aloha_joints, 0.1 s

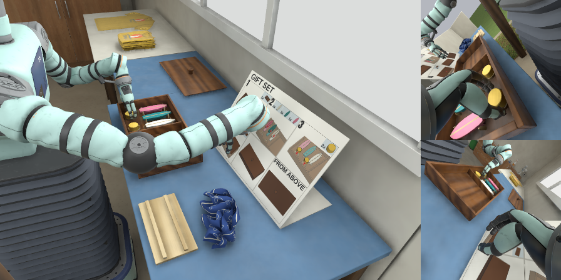R joints 68 44 -36 53 135 -112 -44, 592 -237 112, -1 0 -100, -12 99 0, 30, tips 13 18 105, 18 60 105, 3 61 105. L joints 11 40 -12 130 97 -101 -3, 338 176 27, 0 0 -100, -23 97 0, 46, tips 13 -9 105, 17 -69 105, 4 -68 106. Torso joints 226. Base. Camera 319 -869 677, 26 74 -62, 95 -32 2
[0.187, 0.704, -0.210, 2.268, 1.692, -1.759, -0.048, 0.58, 0.013, -0.009, 0.105, 0.017, -0.069, 0.105, 0.004, -0.068, 0.106, 1.194, 0.765, -0.631, 0.918, 2.356, -1.955, -0.760, 0.37, 0.013, 0.018, 0.105, 0.018, 0.060, 0.105, 0.003, 0.061, 0.105, 0.226, 0.000, 0.000, 0.000]

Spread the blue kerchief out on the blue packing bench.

[0.221, 0.747, -0.205, 2.299, 1.739, -1.765, 0.010, 0.57, 0.013, -0.009, 0.105, 0.017, -0.069, 0.105, 0.004, -0.068, 0.106, 1.195, 0.764, -0.631, 0.917, 2.356, -1.955, -0.760, 0.38, 0.013, 0.018, 0.105, 0.018, 0.060, 0.105, 0.003, 0.060, 0.105, 0.226, 0.000, 0.000, 0.000]
